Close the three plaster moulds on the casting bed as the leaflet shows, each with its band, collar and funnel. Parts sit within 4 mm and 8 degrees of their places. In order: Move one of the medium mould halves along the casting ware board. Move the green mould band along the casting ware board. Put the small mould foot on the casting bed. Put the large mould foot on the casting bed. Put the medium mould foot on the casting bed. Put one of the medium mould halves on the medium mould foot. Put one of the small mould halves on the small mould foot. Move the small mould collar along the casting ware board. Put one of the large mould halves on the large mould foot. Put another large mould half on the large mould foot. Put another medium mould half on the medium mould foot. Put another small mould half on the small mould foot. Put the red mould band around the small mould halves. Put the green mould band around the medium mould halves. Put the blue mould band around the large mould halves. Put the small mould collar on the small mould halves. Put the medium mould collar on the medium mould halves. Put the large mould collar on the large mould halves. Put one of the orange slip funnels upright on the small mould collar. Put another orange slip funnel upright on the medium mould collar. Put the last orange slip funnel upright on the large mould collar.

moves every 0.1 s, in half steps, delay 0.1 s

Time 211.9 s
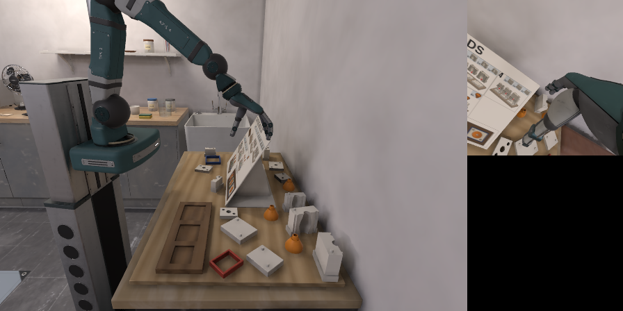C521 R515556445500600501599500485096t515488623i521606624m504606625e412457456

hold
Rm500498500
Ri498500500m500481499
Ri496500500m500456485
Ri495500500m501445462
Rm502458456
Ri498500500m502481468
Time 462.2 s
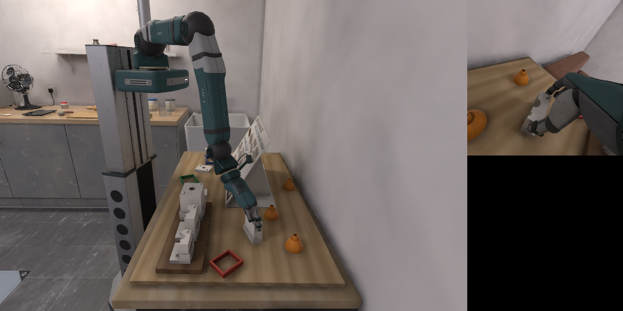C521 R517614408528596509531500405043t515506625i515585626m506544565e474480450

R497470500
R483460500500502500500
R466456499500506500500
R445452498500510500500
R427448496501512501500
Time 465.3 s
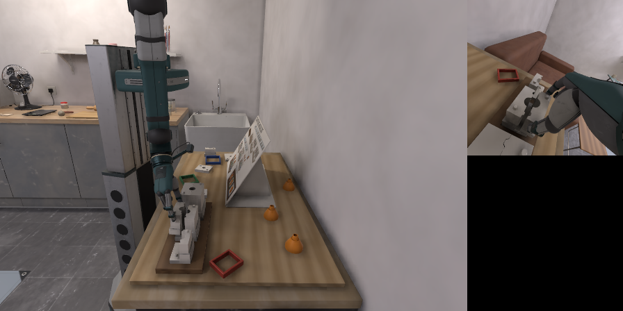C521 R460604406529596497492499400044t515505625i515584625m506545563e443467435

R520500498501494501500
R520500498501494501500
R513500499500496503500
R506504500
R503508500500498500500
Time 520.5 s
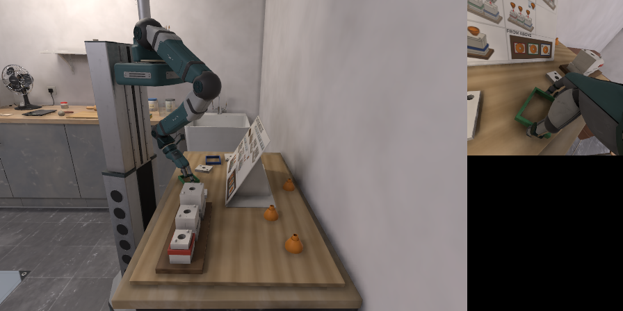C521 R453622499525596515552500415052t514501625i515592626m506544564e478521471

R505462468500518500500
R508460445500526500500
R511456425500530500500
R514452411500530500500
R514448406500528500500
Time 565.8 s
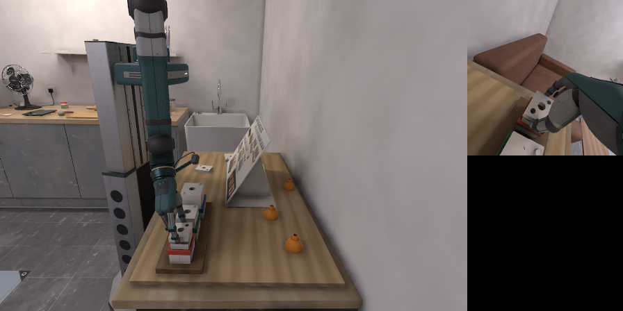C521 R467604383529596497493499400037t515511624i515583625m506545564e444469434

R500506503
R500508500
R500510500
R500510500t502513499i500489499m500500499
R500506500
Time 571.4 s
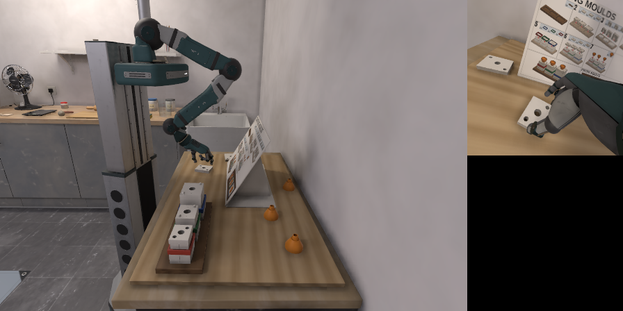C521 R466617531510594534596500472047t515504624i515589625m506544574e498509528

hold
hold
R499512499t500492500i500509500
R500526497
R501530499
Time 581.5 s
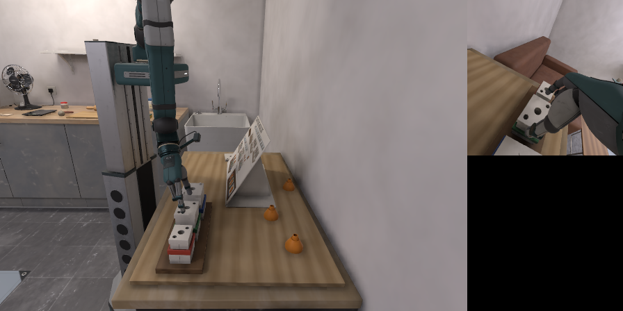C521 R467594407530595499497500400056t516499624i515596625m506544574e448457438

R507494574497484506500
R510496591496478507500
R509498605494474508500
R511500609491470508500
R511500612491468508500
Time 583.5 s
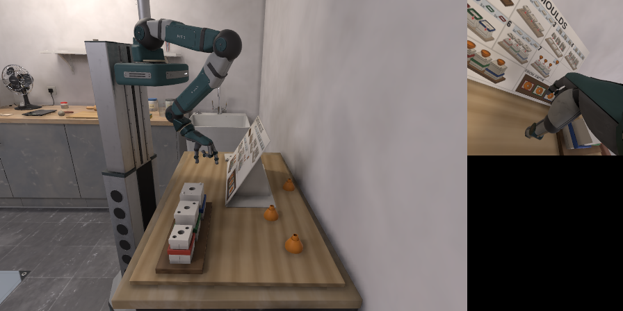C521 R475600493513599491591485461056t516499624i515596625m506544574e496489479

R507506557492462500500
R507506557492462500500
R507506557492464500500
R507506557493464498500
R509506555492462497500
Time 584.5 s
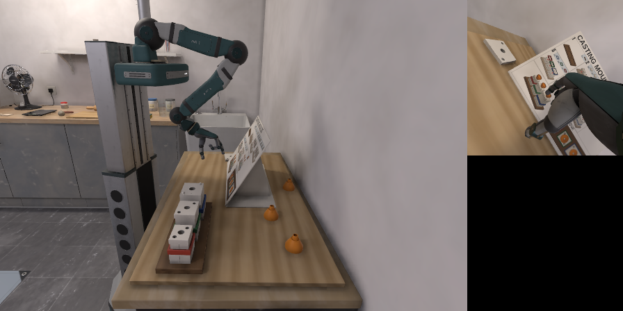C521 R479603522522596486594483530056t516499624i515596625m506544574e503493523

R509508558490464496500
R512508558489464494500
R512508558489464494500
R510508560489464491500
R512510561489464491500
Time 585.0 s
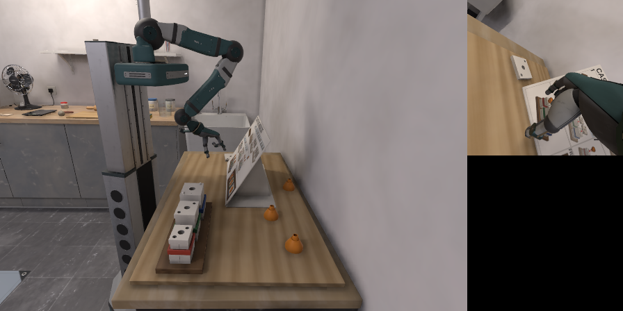C521 R482605537532594485578483560056t516499624i515596625m506544574e499491542

R513510560487466490500
R517510561487466490500
R517512561486466488500
R519514560486466486500
R520514558486468486500
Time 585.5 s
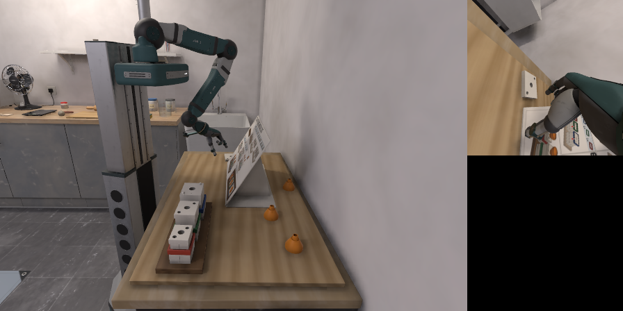C521 R487608552545588486553486583056t516499624i515596625m506544574e493489558

R523514556485470484500
R524514554486470483500
R525516546485474481500
R525514537486478483500
R522514529486482486500
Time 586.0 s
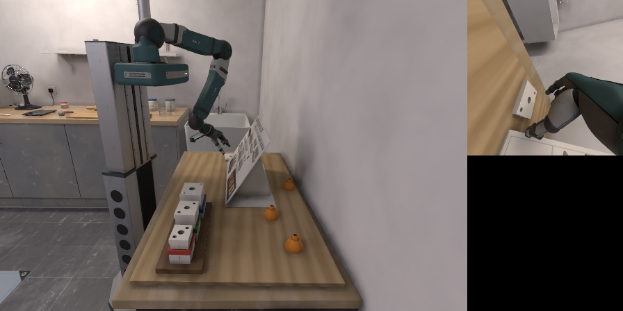C521 R494612566561578489527492596056t516499624i515596625m506544574e487490566

R518512522488486487500
R514512514492490489500
R510512507495494491500
R506512503496496496500
R503510503
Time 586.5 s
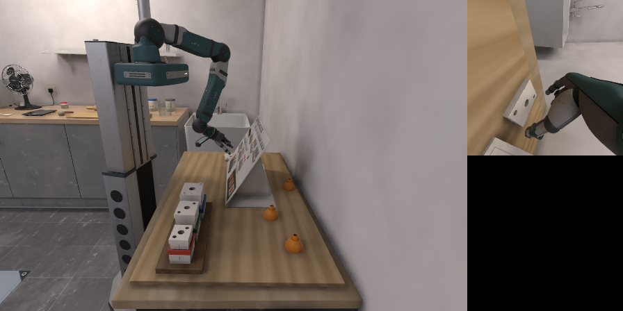C521 R499615571571570490515499599056t516499624i515596625m506544574e486493567

R500506500
R500502500
hold
R500500500
R500502500t499494500i500505500
R499516501501500501500t500490499i501509499
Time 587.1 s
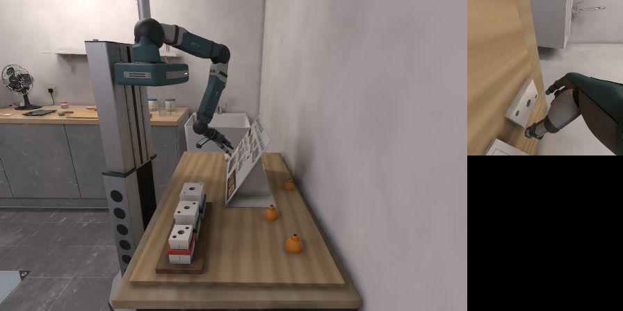C521 R500616572571569490514500599056t515498624i515596625m506544574e485494567

R497530503
R499534501500500503500
R500530500i500501500
R500522500
R499516499
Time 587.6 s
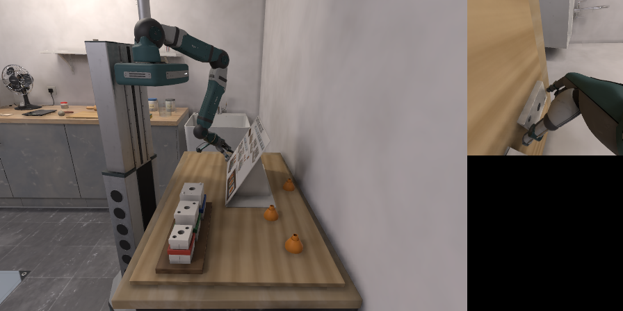C521 R500624572570570490514500599070t515489623i516604624m506544574e484499566

hold
hold
hold
R500502500t500504501i500494501
hold
Rt500507501
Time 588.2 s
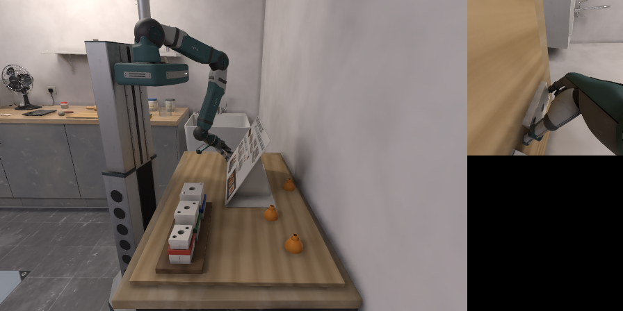C521 R500625572570570490514500599066t515490624i515600626m506544574e484501566

R499502499t500505501i500502499
R499502499t500509502i500499500m500500499
Rt500513503i500494501m500500497
Rt501513503i501493502
Rm500500497
Rm500500497
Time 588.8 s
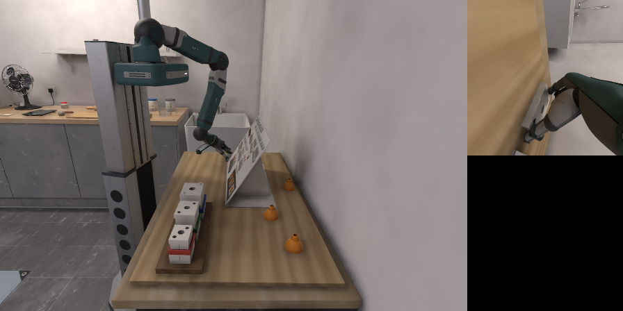C521 R500625572570570490514500599063t514492624i515597626m506544572e484502566

Rm500500497
hold
Rt502510502m500500497
R500500503
R501500501
Rm500500497
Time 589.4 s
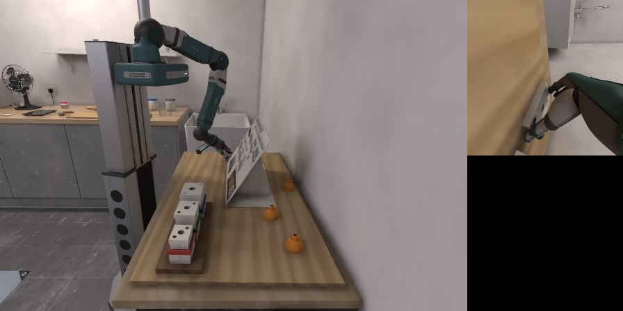C521 R500625572570570490514500599062t514494625i516598626m506544566e484501566

hold
R500502500
Rt502509502i499494501m500501498
R501500501501504507500t502507502i499495501
R503500500503510514500t502505501i499497500m500501500
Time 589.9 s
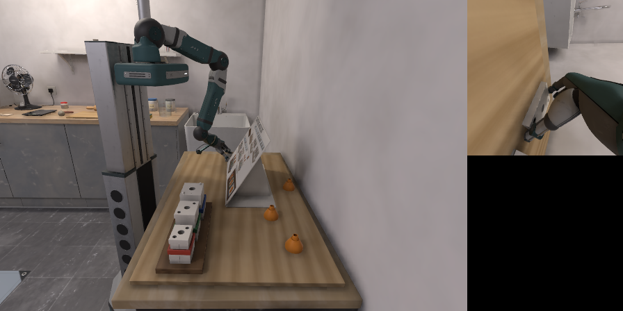C521 R500625572570571489514500599062t514494625i515598626m506545563e484501566

R504498501507516521500t503504501i500498501m500500501
R504498501507520527500m500499502
R506498503508522528500t503502501i500498501m500499503
R506498503508524528500
R504496501509526527500m500500503
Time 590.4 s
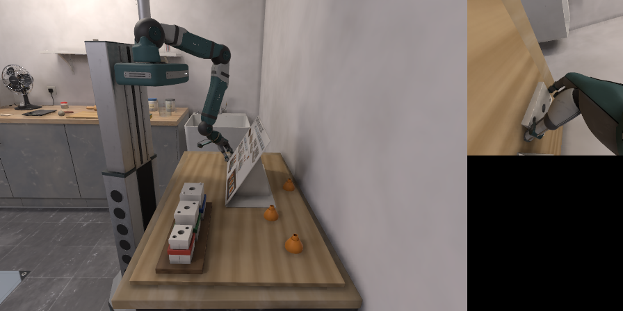C521 R500625572551584484530500595063t515493625i515600626m506544565e486494566

R506498500511528526500
R506498500512530524500t501503501
R506498500512530524500i500499500m500500501
R504498499512530521500
R504498499514530520500
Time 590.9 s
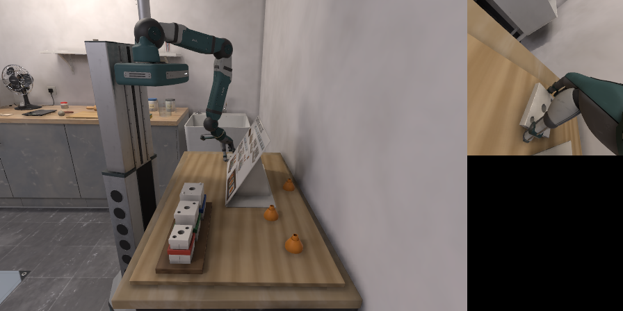C521 R500625572526595484554500584064t516493625i515599626m506544568e488488565

R506498497515532519500m500500501
R506500497514532517500t499503501
R504500496515530516500
R503500497515530513500
R503500497514526512500
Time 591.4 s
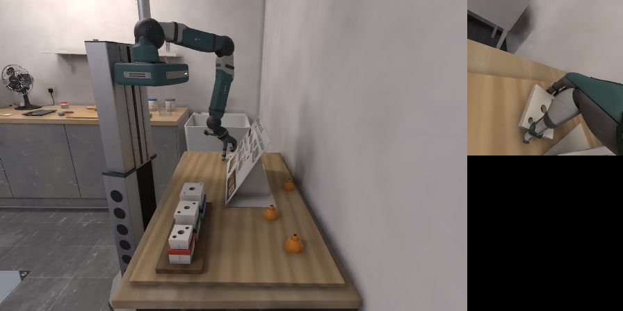C521 R501625572507599493575500566064t515492624i515598626m506544569e490485563

R504500496513522510500
R501500496510518507500
R501500496508514506500
R500500497504510504500
R501500499503506503500
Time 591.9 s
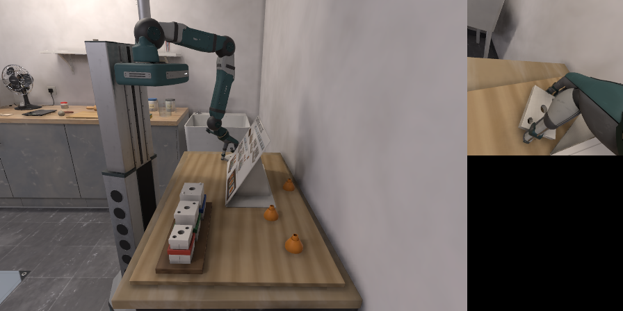C521 R501625572499600502585500552064t515492624i515598626m506544569e491486561

hold
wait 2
Rt500502501
R500496500t500501500
R499482499t500498499i500502499
R499470499
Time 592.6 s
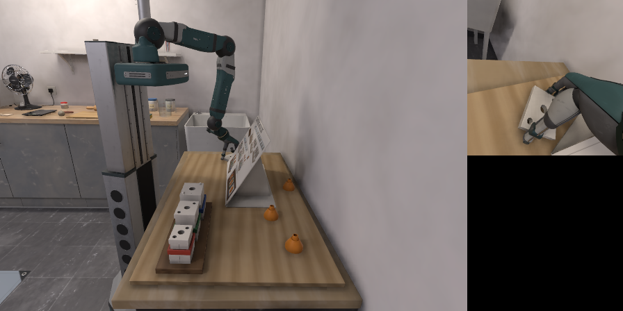C521 R501625572499600502586500550064t515491624i515597626m506544569e491485561

R500466500499496499500i500504499
R500468500494492497500i500506499m500500502
R499478499492486494500t500499500i500507498m500500504
R499488499490482493500i500505498
R497492497489480491500m500500503
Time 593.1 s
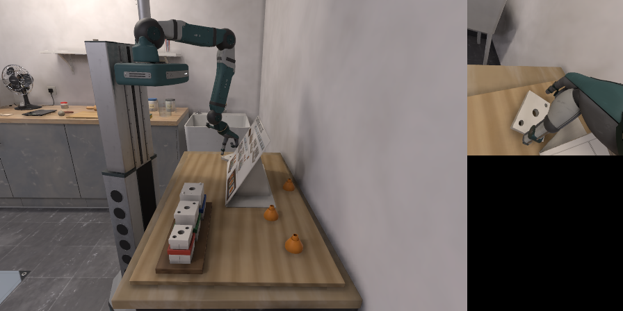C521 R501617572501600499583500555068t515489623i515600625m506544571e491478561

R500494497489482491500i500502499
R500496497492486494500
R500500500493490496500i500501500m500500501
R500504500497492497500
R500506500497496497500
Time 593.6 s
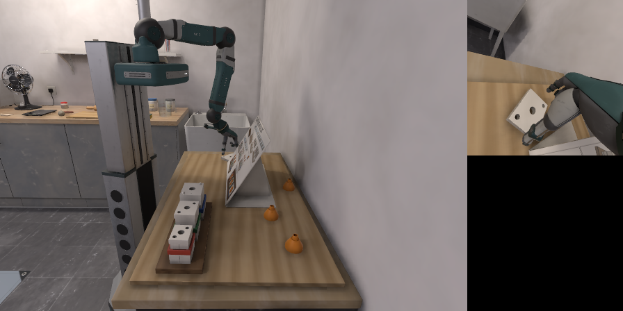C521 R501616571508599491574500567070t515489623i515604624m506544574e491476562

hold
hold
R499500499500500500500
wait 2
R499516499501502501500
R497530497503504503500
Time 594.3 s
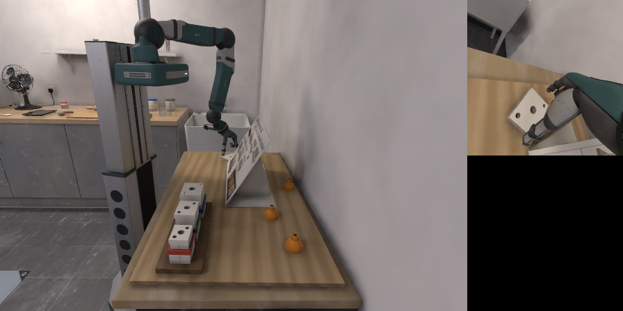C521 R501617571509599490573500568070t515489623i515604624m506544574e491477562

R497532497
R500524500
R500518500
R500512500
R500506500
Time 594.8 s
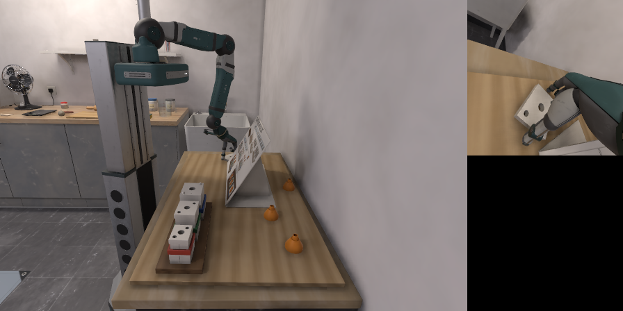C521 R500624571508599491574500567070t515489623i515604624m506544574e491484562

R500502500
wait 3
Rt500508501i500491501
R500502500
Ri500492501
Rt500504500i500501500
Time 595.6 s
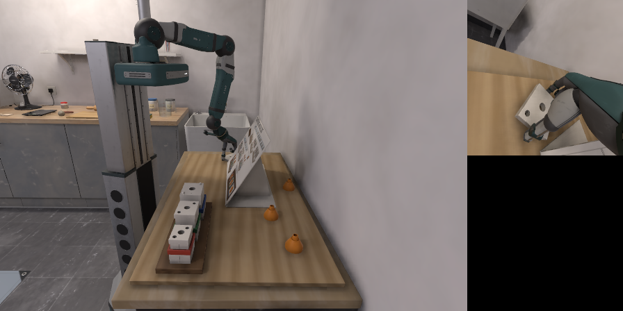C521 R500625571508599491574500567060t515495625i515597625m506544574e491485562

Rt500503501i500495501
Rt500507501i500490501m500500498
Rt500510502i501486502m500500497
Rm500500497
Rt500512501m500500497
Ri500489501m500500497
R501502499501502501500t500510501i500490501m500500497
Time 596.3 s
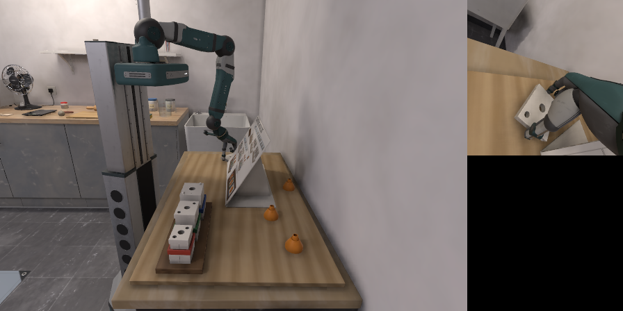C521 R500625571508599491574500567057t515497625i515595626m506544570e491485562

R501502499503508503500t500508501i500491501m500500497
R501500499507512504500t500506501i500493501m500500497
R503502497510520507500i500494501m500500497
R501502496513526510500t501505501i500495501
R501500496515528510500t501505501
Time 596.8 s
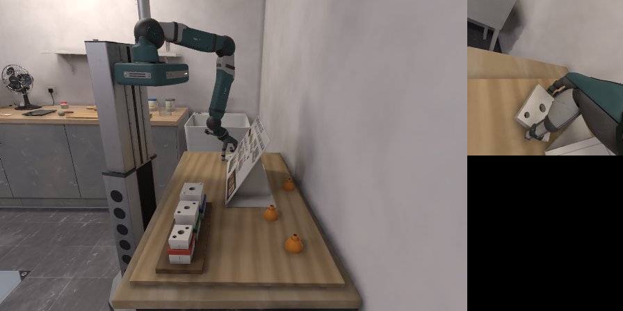C521 R501625571503600497581500558058t515496624i515595626m506544566e491485561

R503502494517530512500m500500501
R503502494518530510500t501504501i500495500m500500502
R500502494518530507500
R500502494518530507500i500496500m500500502
R500500494520530506500
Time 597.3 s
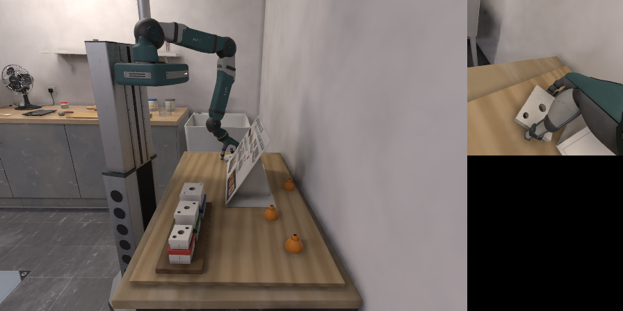C521 R501625570495599513594500535059t515496625i515595625m506544567e492487559

R501500496520528506500
R500502494518526505500m500500501
R500502494517522503500
R500500494516518502500
R500500497511514500500
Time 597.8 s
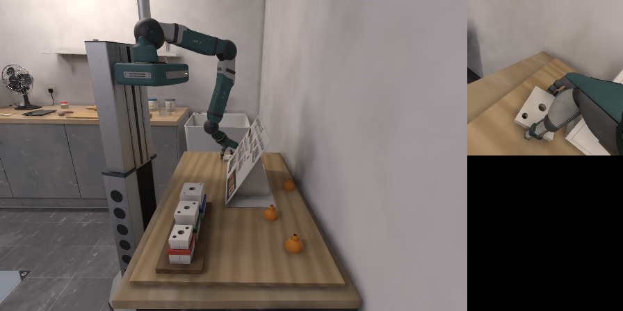C521 R501625570496595531599501512059t515496625i515595625m506544569e493490557

R500502497508510500500
R500500497507508499500
R500500497506506500500
hold
hold
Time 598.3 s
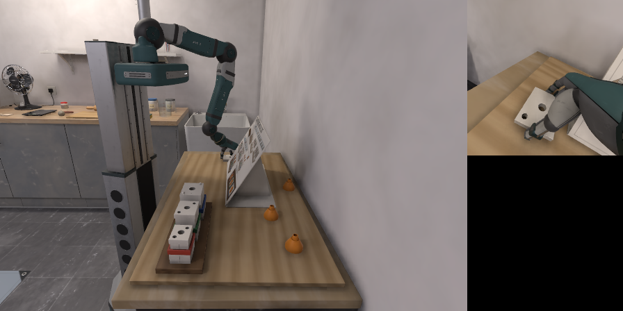C521 R501625570498593538600500504059t515496625i515595625m506544569e493492556

Rt501506501i500494501
Rt501510501i500490501m500500499
R500500500t501514501i500487501m500500497
hold
Ri500487501m500500497
R500498500m500500497
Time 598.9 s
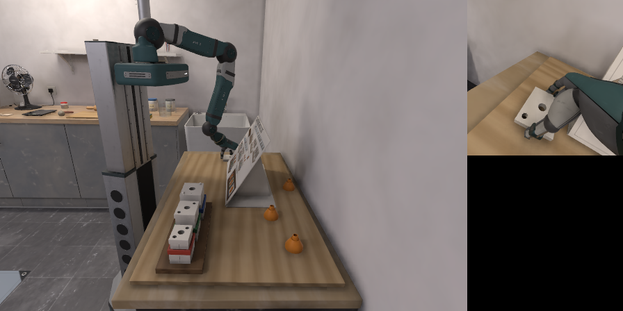C521 R501625570498593538600500504057t516497624i515595625m506544566e493492556

R500484500t500513501m500501498
R500466500
R500446500
R499432499
R494432497
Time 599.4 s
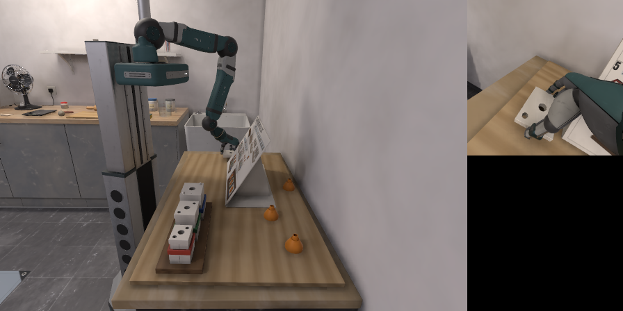C521 R501617570498593538600500504057t516497624i514595625m506545564e494486557

R487440496
R476446487
R466450477500502500500
R462462470500504500500
R464476463500506500500t499513501i501487501m500500499
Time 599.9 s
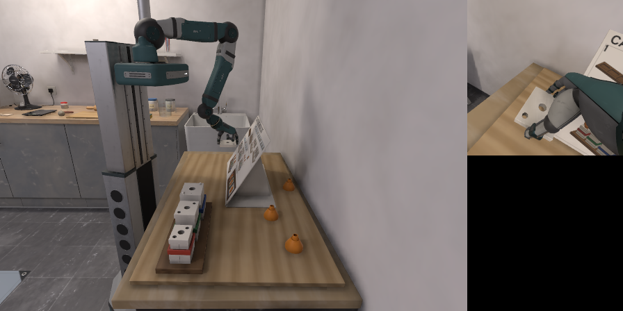C521 R495602566499593538600500503057t516497624i514595625m506545564e494472556

R463488447500512500500
R459496429500518500500
R456500411501524499500
R458500402501530499500
R464502399500536500500
